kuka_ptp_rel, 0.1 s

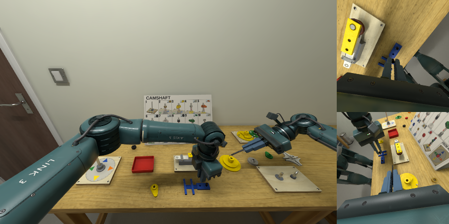R joints 59 70 -56 79 -46 86 -84, 460 -330 964, -1 82 -58, 100 0 -1, 4. L joints 90 -8 -96 78 -89 84 14, 390 -133 888, 0 0 -100, -96 -29 0, 9. Torso joints 355. Base. Camera 121 -1 1312, 89 -1 -46, -1 -100 0

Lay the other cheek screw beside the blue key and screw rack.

R: GRIP(0.4)
L: PTP_REL {A1 -0.31, A2 -0.18, A3 -0.23, A4 -0.28, A5 -0.22, A6 -0.22, A7 -2.95}
L: GRIP(6.9)
